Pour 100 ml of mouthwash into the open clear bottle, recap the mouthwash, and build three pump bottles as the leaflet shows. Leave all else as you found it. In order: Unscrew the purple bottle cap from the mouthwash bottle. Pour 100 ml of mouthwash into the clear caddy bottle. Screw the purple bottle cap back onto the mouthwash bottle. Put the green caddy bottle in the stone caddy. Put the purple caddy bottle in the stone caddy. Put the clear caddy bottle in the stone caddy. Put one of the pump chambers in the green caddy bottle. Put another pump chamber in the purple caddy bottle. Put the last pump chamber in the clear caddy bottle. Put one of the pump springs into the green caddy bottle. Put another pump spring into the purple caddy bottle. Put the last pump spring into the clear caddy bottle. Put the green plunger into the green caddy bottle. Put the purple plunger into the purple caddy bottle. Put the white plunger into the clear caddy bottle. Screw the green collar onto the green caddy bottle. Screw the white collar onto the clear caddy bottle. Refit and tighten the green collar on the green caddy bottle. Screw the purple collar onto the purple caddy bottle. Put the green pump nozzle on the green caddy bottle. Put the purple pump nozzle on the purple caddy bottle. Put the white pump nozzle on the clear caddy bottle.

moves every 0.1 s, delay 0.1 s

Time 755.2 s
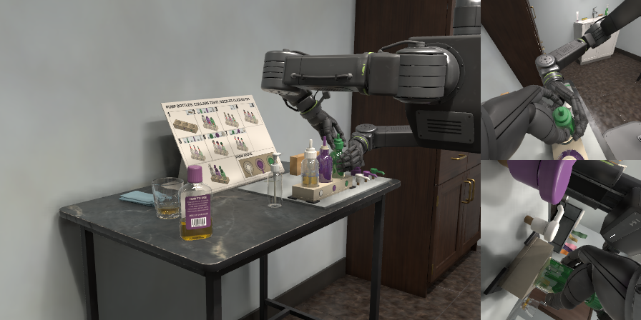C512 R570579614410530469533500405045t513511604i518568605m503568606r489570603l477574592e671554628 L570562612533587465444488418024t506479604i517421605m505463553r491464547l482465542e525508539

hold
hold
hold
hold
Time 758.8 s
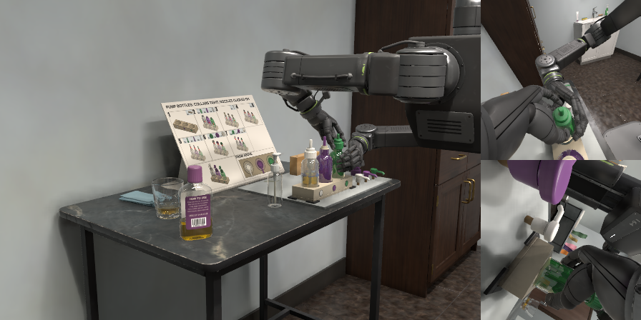C512 R570579614410530469533500405045t513511604i518568605m503568606r489570603l477574592e671554628 L570562612533587465444488418024t506479604i517421605m505463553r491464547l482465542e525508539

hold
hold
hold
hold
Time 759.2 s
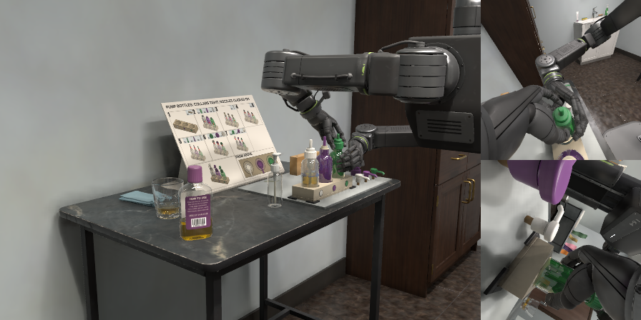C512 R570579614410530469533500405045t513511604i518568605m503568606r489570603l477574592e671554628 L570562612533587465444488418024t506479604i517421605m505463553r491464547l482465542e525508539

hold
hold
hold
hold
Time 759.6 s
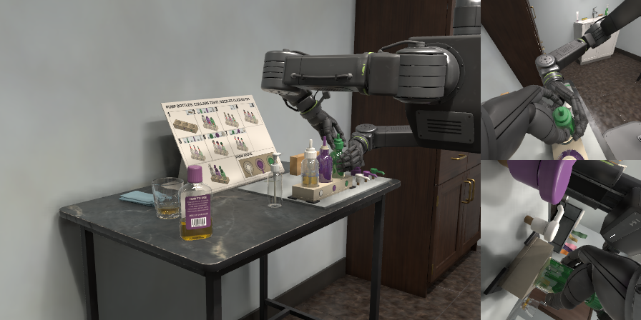C512 R570579614410530469533500405045t513511604i518568605m503568606r489570603l477574592e671554628 L570562612533587465444488418024t506479604i517421605m505463553r491464547l482465542e525508539

hold
hold
hold
hold
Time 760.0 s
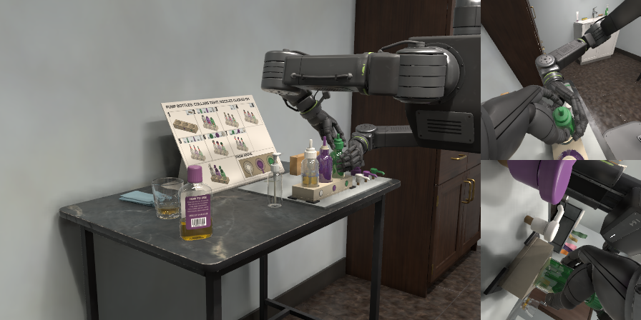C512 R570579614410530469533500405045t513511604i518568605m503568606r489570603l477574592e671554628 L570562612533587465444488418024t506479604i517421605m505463553r491464547l482465542e525508539

hold
hold
hold
hold
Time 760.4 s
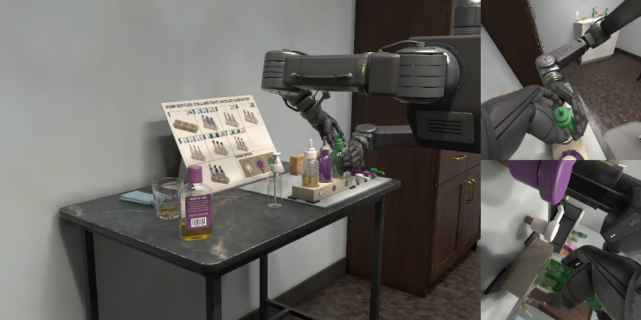C512 R570579614410530469533500405045t513511604i518568605m503568606r489570603l477574592e671554628 L570562612533587465444488418024t506479604i517421605m505463553r491464547l482465542e525508539

hold
hold
hold
hold
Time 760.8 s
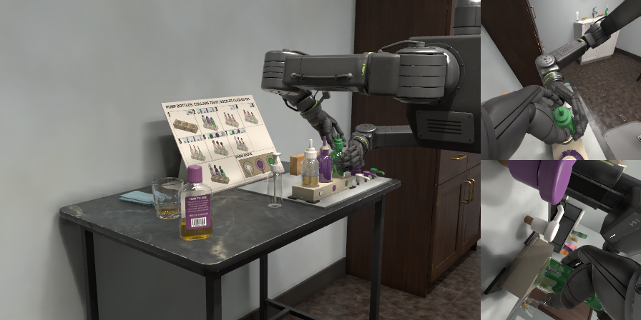C512 R570579614410530469533500405045t513511604i518568605m503568606r489570603l477574592e671554628 L570562612533587465444488418024t506479604i517421605m505463553r491464547l482465542e525508539

hold
hold
hold
hold
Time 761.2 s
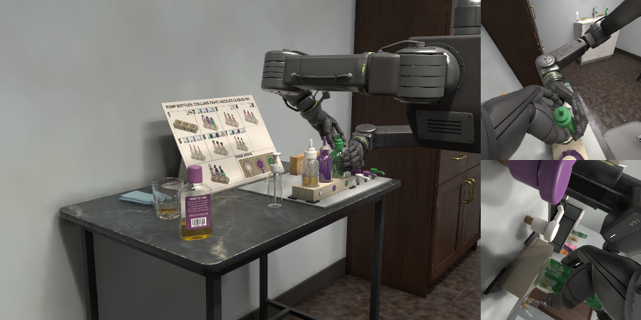C512 R570579614410530469533500405045t513511604i518568605m503568606r489570603l477574592e671554628 L570562612533587465444488418024t506479604i517421605m505463553r491464547l482465542e525508539

hold
hold
hold
hold
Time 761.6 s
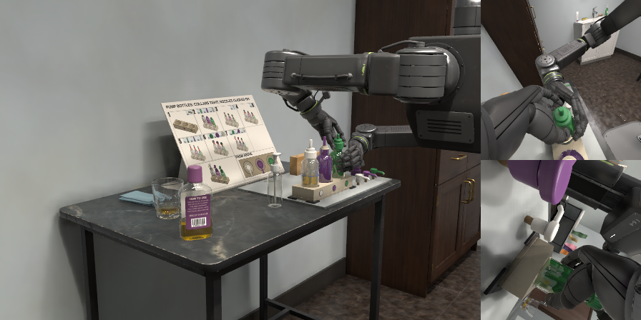C512 R570579614410530469533500405045t513511604i518568605m503568606r489570603l477574592e671554628 L570562612533587465444488418024t506479604i517421605m505463553r491464547l482465542e525508539

hold
hold
hold
hold
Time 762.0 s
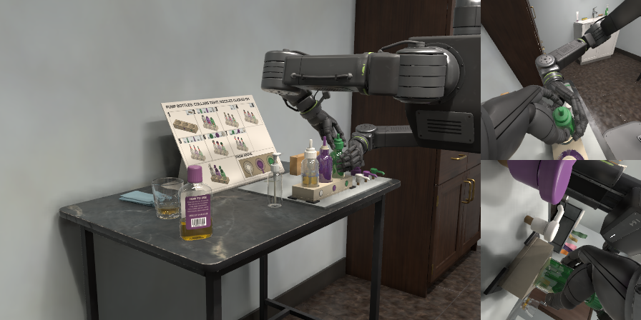C512 R570579614410530469533500405045t513511604i518568605m503568606r489570603l477574592e671554628 L570562612533587465444488418024t506479604i517421605m505463553r491464547l482465542e525508539

hold
hold
hold
hold
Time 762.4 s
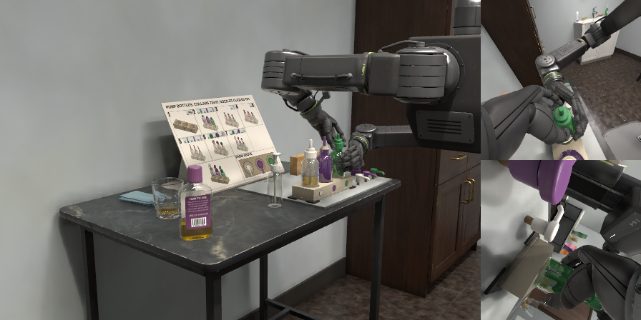C512 R570579614410530469533500405045t513511604i518568605m503568606r489570603l477574592e671554628 L570562612533587465444488418024t506479604i517421605m505463553r491464547l482465542e525508539

hold
hold
hold
hold
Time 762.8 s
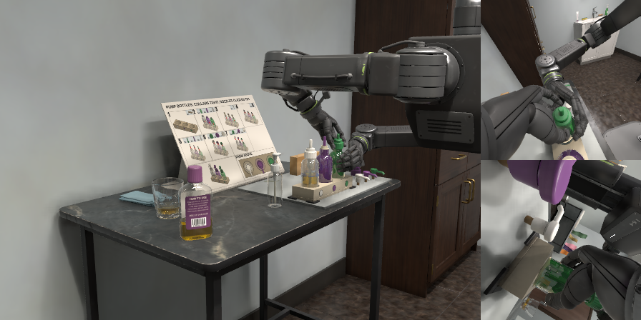C512 R570579614410530469533500405045t513511604i518568605m503568606r489570603l477574592e671554628 L570562612533587465444488418024t506479604i517421605m505463553r491464547l482465542e525508539

hold
hold
hold
hold
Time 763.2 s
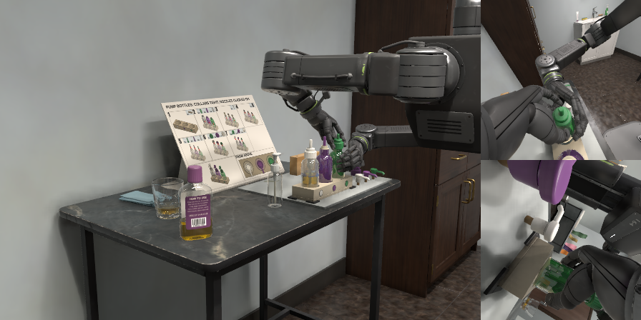C512 R570579614410530469533500405045t513511604i518568605m503568606r489570603l477574592e671554628 L570562612533587465444488418024t506479604i517421605m505463553r491464547l482465542e525508539

hold
hold
hold
hold
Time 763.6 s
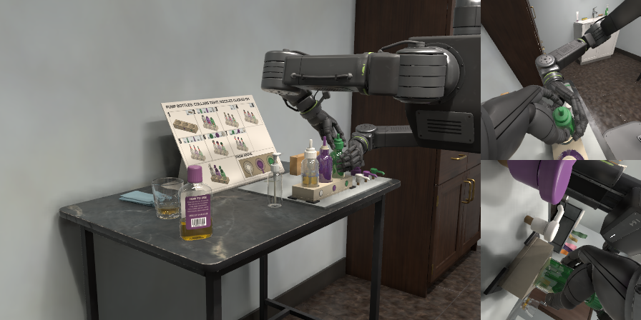C512 R570579614410530469533500405045t513511604i518568605m503568606r489570603l477574592e671554628 L570562612533587465444488418024t506479604i517421605m505463553r491464547l482465542e525508539

hold
hold
hold
hold
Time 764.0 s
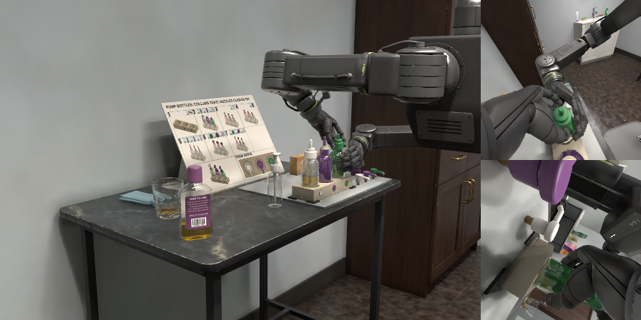C512 R570579614410530469533500405045t513511604i518568605m503568606r489570603l477574592e671554628 L570562612533587465444488418024t506479604i517421605m505463553r491464547l482465542e525508539

hold
hold
hold
hold
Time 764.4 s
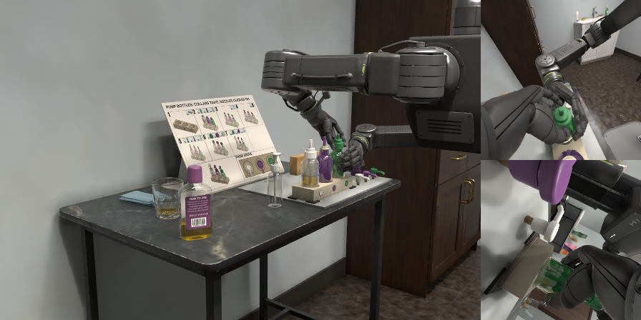C512 R570579614410530469533500405045t513511604i518568605m503568606r489570603l477574592e671554628 L570562612533587465444488418024t506479604i517421605m505463553r491464547l482465542e525508539

hold
hold
hold
hold
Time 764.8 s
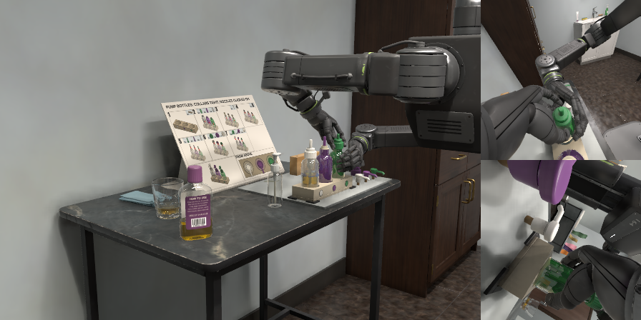C512 R570579614410530469533500405045t513511604i518568605m503568606r489570603l477574592e671554628 L570562612533587465444488418024t506479604i517421605m505463553r491464547l482465542e525508539

hold
L498499501
L495499504
L495499507
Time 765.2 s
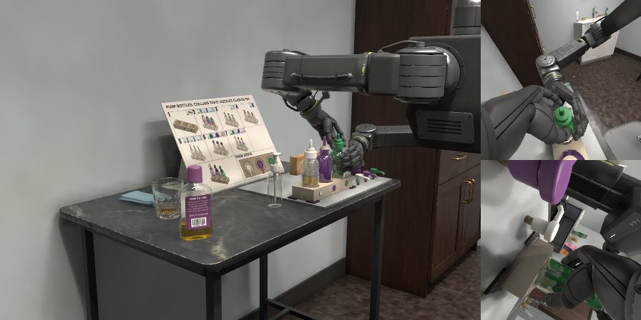C512 R570579614410530469533500405045t513511604i518568605m503568606r489570603l477574592e671554628 L570562613534587465444488418025t506479604i517421605m505463553r491464547l482465542e525508539

L496500508
L499500507
L501500505
L504499502
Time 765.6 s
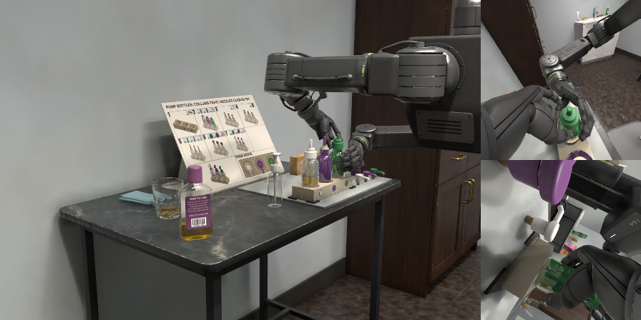C512 R570579614410530469533500405045t513511604i518568605m503568606r489570603l477574592e671554628 L569562615534587464444488418025t506479604i517421605m505463553r491464547l482465542e527509541

L505499500
hold
hold
hold
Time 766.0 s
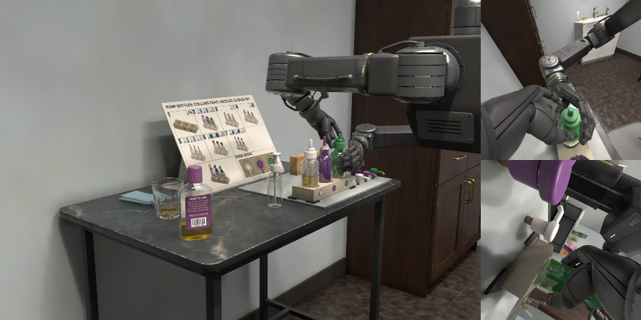C512 R570579614410530469533500405045t513511604i518568605m503568606r489570603l477574592e671554628 L570562616533587464444488418025t506479604i517421605m505463553r491464547l482465542e527509541

hold
hold
hold
hold
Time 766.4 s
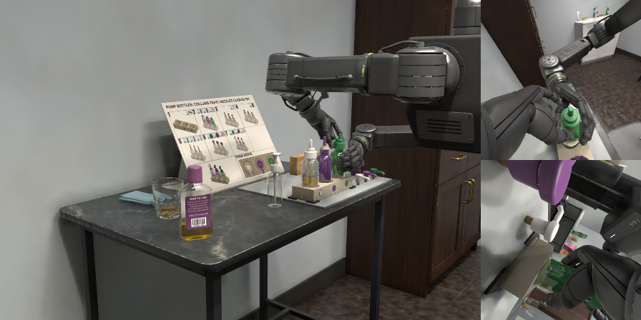C512 R570579614410530469533500405045t513511604i518568605m503568606r489570603l477574592e671554628 L570562616533587464444488418025t506479604i517421605m505463553r491464547l482465542e527509541

hold
hold
hold
hold
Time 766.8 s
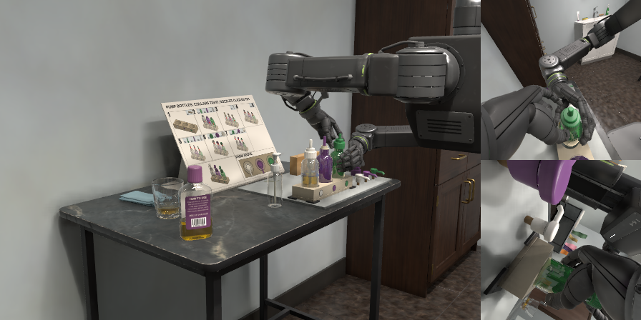C512 R570579614410530469533500405045t513511604i518568605m503568606r489570603l477574592e671554628 L570562616533587464444488418025t506479604i517421605m505463553r491464547l482465542e527509541

hold
hold
hold
hold
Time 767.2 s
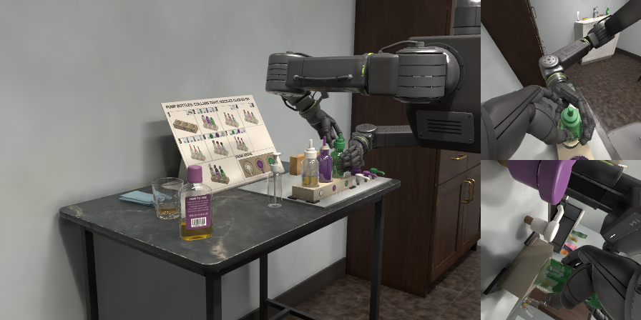C512 R570579614410530469533500405045t513511604i518568605m503568606r489570603l477574592e671554628 L570562616533587465444488418025t506479604i517421605m505463553r491464547l482465542e527509541

hold
hold
hold
hold
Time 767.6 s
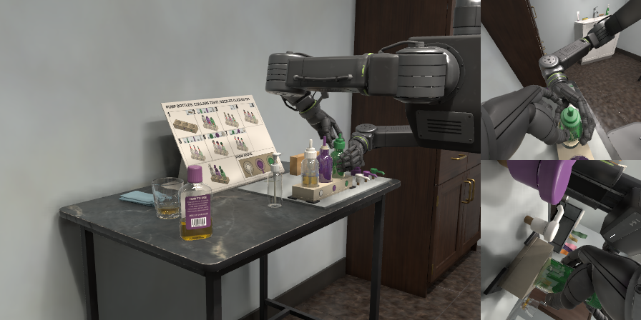C512 R570579614410530469533500405045t513511604i518568605m503568606r489570603l477574592e671554628 L570562616533587464444488418025t506479604i517421605m505463553r491464547l482465542e527509541

hold
L498498499
L495495500
L492485502
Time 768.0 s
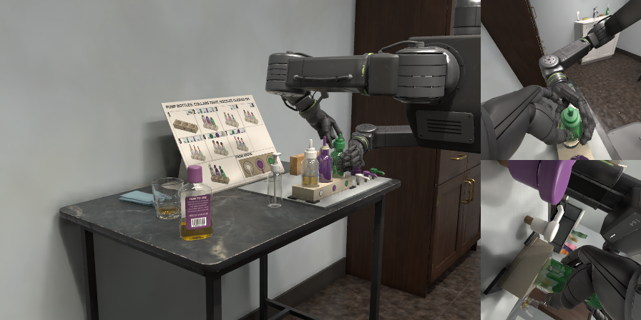C512 R570579614410530469533500405045t513511604i518568605m503568606r489570603l477574592e671554628 L570562616534587465444488418025t506479604i517421605m505463553r491464547l482465542e527509541

L490473504e503486503
L488464504501499500500
L486460501503498501500
Rr501500500 L480468490508494503500
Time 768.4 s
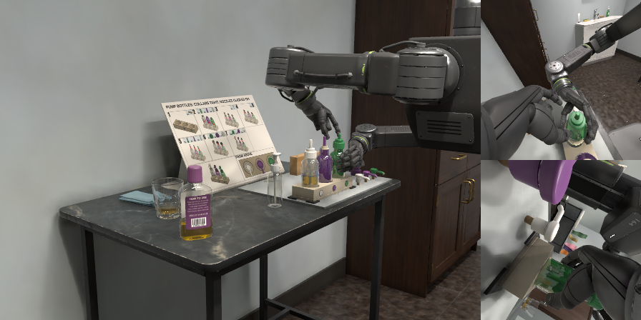C512 R570579614410530469533500405045t513511604i518568605m503568606r489570603l477574592e671554628 L566552618534588466444489418025t506479604i517421605m505463553r491464547l482465542e527504541

L474478478512489504500
L469487468516486505500e463481442
L468492463518484505500
L469494462519484505500
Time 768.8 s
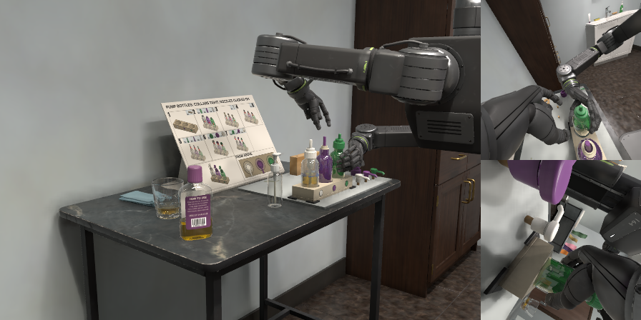C512 R570579614410530469533500405045t513511604i518568605m503568606r490570602l477574592e671554628 L557547610532594484457500410025t506479604i517421605m505463553r491464547l482465542e516497525

L469495462519484505500
L469495462519484505500
L469495461518484505500e489485436
L470495462518484505500e495481439
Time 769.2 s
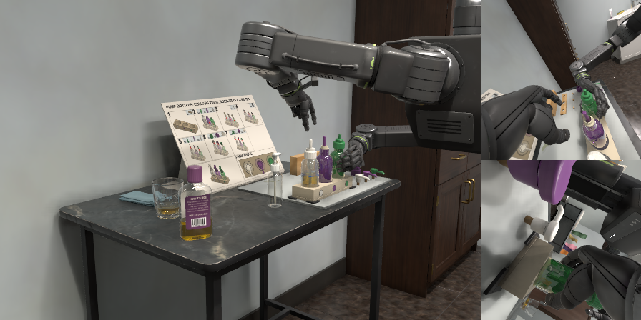C512 R570579614410530469533500405045t513511604i518568605m503568606r490570602l477574592e671554628 L546546599526596510473517405025t506479604i517421605m505463553r491464547l482465542e510493502

L470495462518484505500e500481441
L472496462519484505500e500497438
L473496462519484505500e500522436
L473496463519485505500e501545432
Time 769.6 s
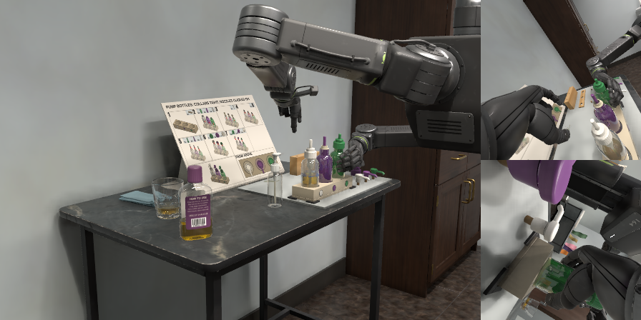C512 R570579614410530469533500405045t513511604i518568605m503568606r490570602l477574592e671554628 L536544588516593534489536407025t506479604i517421605m505463553r491464547l482465542e510491482

L472496463519484505500e507554434
L470497464519483506500
L469497464518483506500
L472498468516485506500
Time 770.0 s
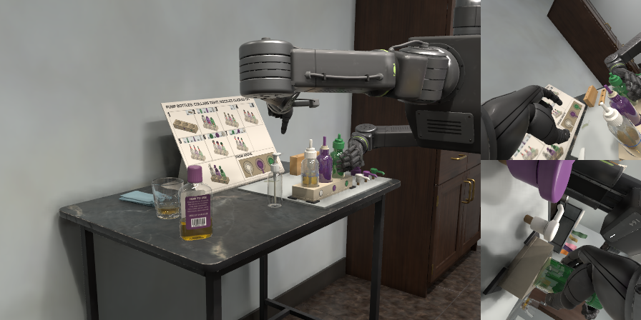C512 R570579614410531469533500405045t513511604i518568605m503568606r490570602l477574592e671554628 L527543577503584554503554416025t506479604i517421605m505463553r491464547l482465542e513508461

L476498473513487505500
L485499482509492504500
hold
hold
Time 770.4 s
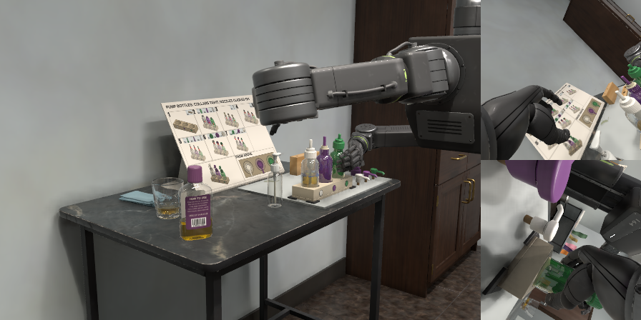C512 R570579614410531469533500405045t513511604i518568605m503568606r490570602l477574592e671554628 L521542570493577563509564423025t506479604i517421605m505463553r491464547l482465542e519514451

hold
hold
hold
hold
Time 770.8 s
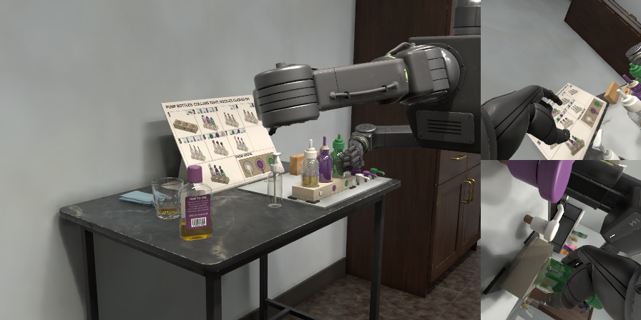C512 R570579614410531469533500405044t513511604i518568605m503568606r490570602l477574592e671554628 L520542570492577564509564424025t506479604i517421605m505463553r491464547l482465542e519514451

hold
hold
hold
hold
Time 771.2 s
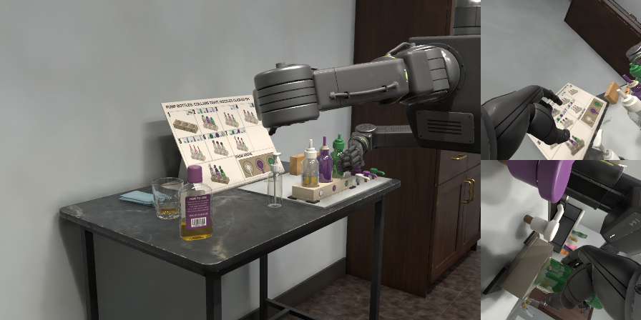C512 R570579614410531469533500405044t513511604i518568605m503568606r490570602l477574592e671554628 L520542570492577564509564424025t506479604i517421605m505463553r491464547l482465542e519514451

hold
hold
hold
hold
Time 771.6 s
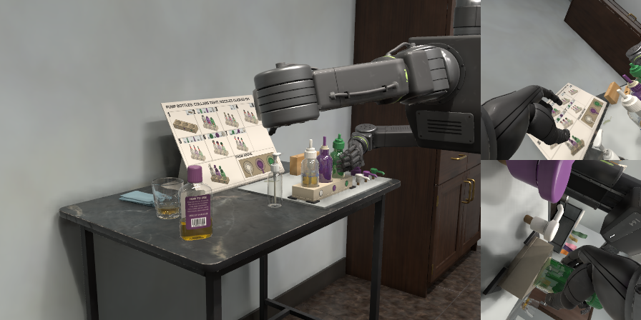C512 R570579614410531469533500405044t513511604i518568605m503568606r490570602l477574592e671554628 L520542570492577564509564424025t506479604i517421605m505463553r491464547l482465542e519514451

hold
hold
hold
hold
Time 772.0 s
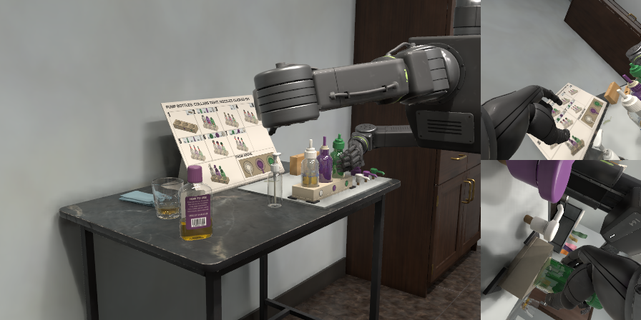C512 R570579614410531469533500405044t513511604i518568605m503568606r490570602l477574592e671554628 L520542570492577564509564424025t506479604i517421605m505463553r491464547l482465542e519514451

hold
hold
hold
hold
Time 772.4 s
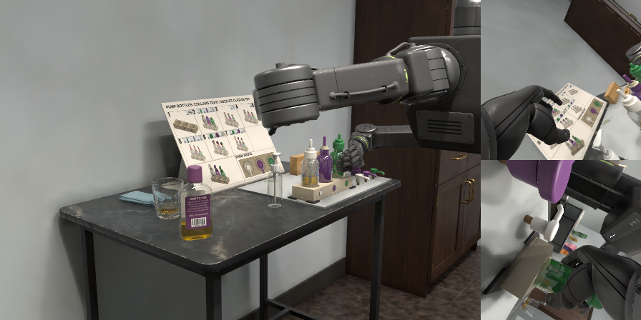C512 R570579614410531469533500405044t513511604i518568605m503568606r490570602l477574592e671554628 L520542570492577564509564424025t506479604i517421605m505463553r491464547l482465542e519514451

hold
hold
hold
hold
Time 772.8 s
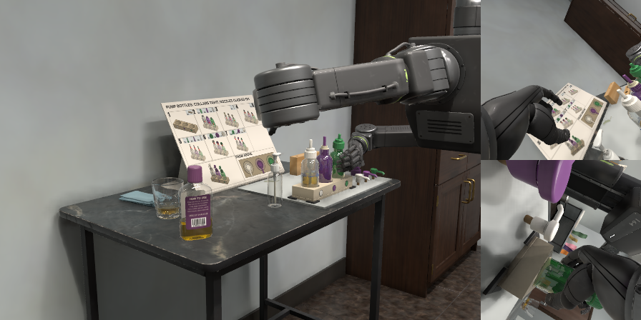C512 R570579614410531469533500405044t513511604i518568605m503568606r490570602l477574592e671554628 L520542570492577564509564424025t506479604i517421605m505463553r491464547l482465542e519514451

hold
hold
hold
hold
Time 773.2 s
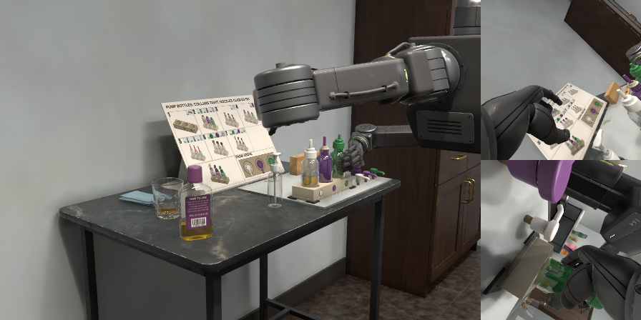C512 R570579614410531469533500405044t513511604i518568605m503568606r490570602l477574592e671554628 L520542570492577564509564424025t506479604i517421605m505463553r491464547l482465542e519514451

hold
hold
hold
hold
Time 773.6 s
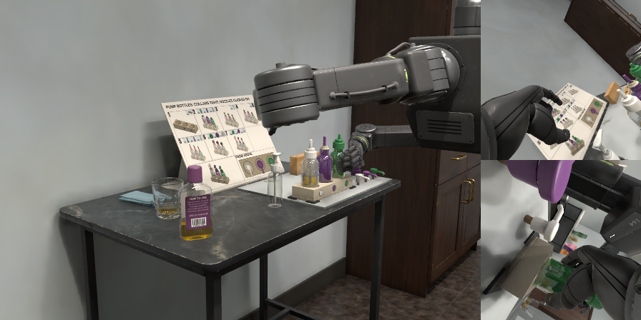C512 R570579614410531469533500405044t513511604i518568605m503568606r490570602l477574592e671554628 L520542570492577564509564424025t506479604i517421605m505463553r491464547l482465542e519514451

hold
hold
hold
hold
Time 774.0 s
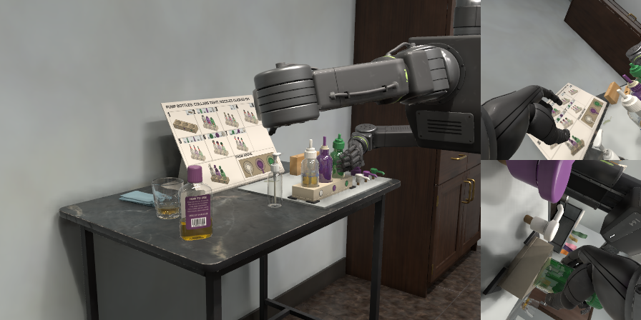C512 R570579614410531469533500405044t513511604i518568605m503568606r490570602l477574592e671554628 L520542570492577564509564424025t506479604i517421605m505463553r491464547l482465542e519514451

hold
hold
hold
hold
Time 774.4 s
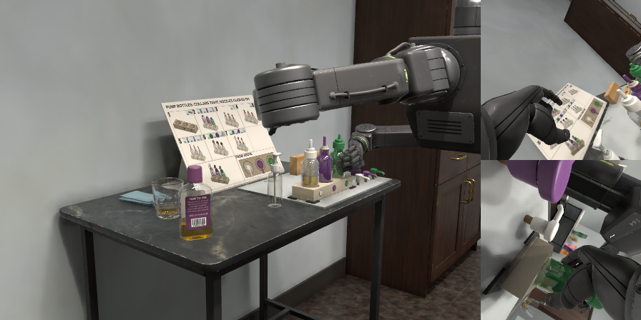C512 R570579614410531469533500405044t513511604i518568605m503568606r490570602l477574592e671554628 L520542570492577564509564424025t506479604i517421605m505463553r491464547l482465542e519514451

hold
hold
hold
hold
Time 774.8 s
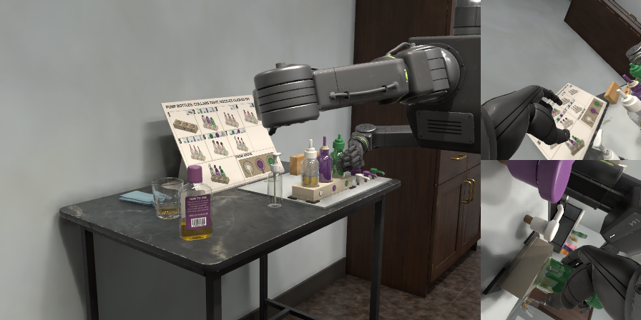C512 R570579614410531469533500405044t513511604i518568605m503568606r490570602l477574592e671554628 L520542570492577564509564424025t506479604i517421605m505463553r491464547l482465542e519514451

hold
hold
hold
hold
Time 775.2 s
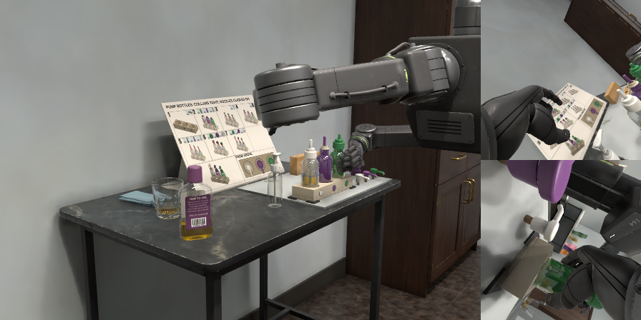C512 R570579614410531469533500405044t513511604i518568605m503568606r490570602l477574592e671554628 L520542570492577564509564424025t506479604i517421605m505463553r491464547l482465542e519514451

hold
hold
hold
hold
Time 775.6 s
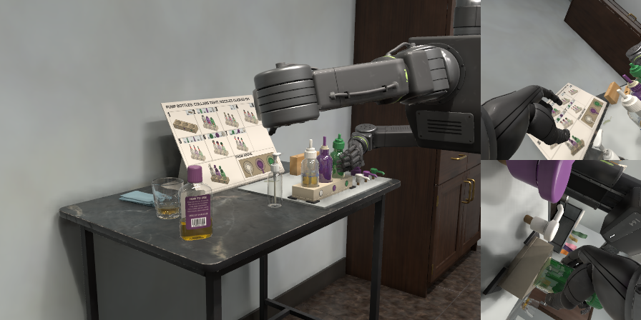C512 R570579614410531469533500405044t513511604i518568605m503568606r490570602l477574592e671554628 L520542570492577564509564424025t506479604i517421605m505463553r491464547l482465542e519514451

hold
hold
hold
hold
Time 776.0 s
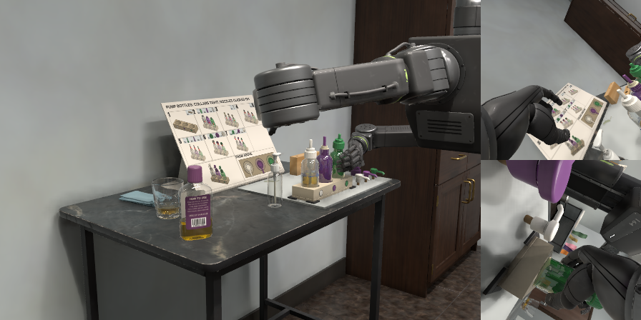C512 R570579614410531469533500405044t513511604i518568605m503568606r490570602l477574592e671554628 L520542570492577564509564424025t506479604i517421605m505463553r491464547l482465542e519514451

hold
hold
hold
hold
